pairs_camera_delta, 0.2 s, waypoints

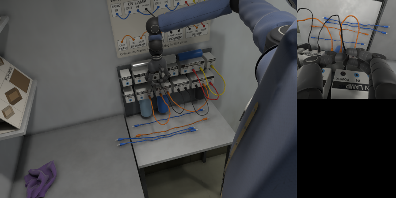R 58 -90 1451, 8 76 65, -94 26 -19, 1, tips 0 -13 157, 15 7 161, -15 14 160. Base. Camera 1883, -9 -79 -61

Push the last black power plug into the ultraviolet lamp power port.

position x=-6 y=-18 z=+22 rotation rx=+0.9 ry=+2.2 rz=+1.9 grip=-1 thumb thumb_x=+0 thumb_y=+13 thumb_z=-7 index index_x=+0 index_y=-11 index_z=-8 middle middle_x=+0 middle_y=-13 middle_z=-6 | base forward=+0 left=+0 turn_left=+0.0
